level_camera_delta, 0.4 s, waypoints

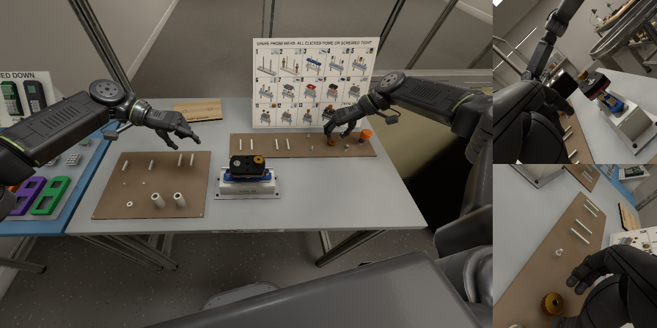R 310 488 484, 0 100 0, -100 0 8, 34, tips 13 16 105, 20 63 105, 5 63 105, -8 34 56, -18 33 50. L -165 401 363, 42 90 -6, -90 43 12, 46, tips 12 1 103, 13 -79 103, 5 -36 62, -8 -33 55, -18 -32 50. Base. Head -13 53. Camera 534, 0 80 59, 100 0 0

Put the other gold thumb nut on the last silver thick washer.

R494526496500499500501t500500499i500500500m500500500r500500500l500500500 L500500500500500500499t500500500i500501500m500500500r500500499l500500500 E500500
